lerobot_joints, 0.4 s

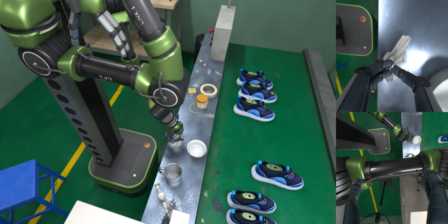R joints -1 77 130 -1 113 0, 261 -217 1399, 0 0 -100, 100 0 0, 126, tips 0 -75 146, 12 74 147, -12 74 147. L joints -45 2 96 -29 -70 -132, 434 -60 764, 1 0 -100, 100 0 1, 0, tips 0 5 142, 12 -6 144, -12 -6 144. Torso joints 606. Camera 573 -612 1680, -19 61 -77, 96 29 -1
{"right_j1.pos": -0.9, "right_j2.pos": 77.2, "right_j3.pos": 130.3, "right_j4.pos": -0.7, "right_j5.pos": 112.5, "right_j6.pos": 0.5, "right_grip.pos": 100, "right_thumb_x.pos": 0.0, "right_thumb_y.pos": -74.8, "right_thumb_z.pos": 145.6, "right_index_x.pos": 11.5, "right_index_y.pos": 73.6, "right_index_z.pos": 146.7, "right_middle_x.pos": -11.5, "right_middle_y.pos": 73.6, "right_middle_z.pos": 146.7, "left_j1.pos": -45.0, "left_j2.pos": 2.2, "left_j3.pos": 96.2, "left_j4.pos": -29.2, "left_j5.pos": -69.6, "left_j6.pos": -131.8, "left_grip.pos": 0, "left_thumb_x.pos": 0.0, "left_thumb_y.pos": 4.6, "left_thumb_z.pos": 141.6, "left_index_x.pos": 11.5, "left_index_y.pos": -6.5, "left_index_z.pos": 143.8, "left_middle_x.pos": -11.5, "left_middle_y.pos": -6.0, "left_middle_z.pos": 143.9, "t1.pos": 605.7}

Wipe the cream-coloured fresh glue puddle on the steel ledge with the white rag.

{"right_j1.pos": -0.9, "right_j2.pos": 77.1, "right_j3.pos": 130.0, "right_j4.pos": -0.7, "right_j5.pos": 112.8, "right_j6.pos": 0.4, "right_grip.pos": 100, "right_thumb_x.pos": 0.0, "right_thumb_y.pos": -74.8, "right_thumb_z.pos": 145.6, "right_index_x.pos": 11.5, "right_index_y.pos": 73.6, "right_index_z.pos": 146.8, "right_middle_x.pos": -11.5, "right_middle_y.pos": 73.6, "right_middle_z.pos": 146.8, "left_j1.pos": -43.3, "left_j2.pos": 5.8, "left_j3.pos": 91.2, "left_j4.pos": -28.5, "left_j5.pos": -67.9, "left_j6.pos": -132.8, "left_grip.pos": 0, "left_thumb_x.pos": 0.0, "left_thumb_y.pos": -8.0, "left_thumb_z.pos": 135.3, "left_index_x.pos": 11.5, "left_index_y.pos": 4.5, "left_index_z.pos": 138.8, "left_middle_x.pos": -11.5, "left_middle_y.pos": 5.4, "left_middle_z.pos": 139.1, "t1.pos": 605.3}
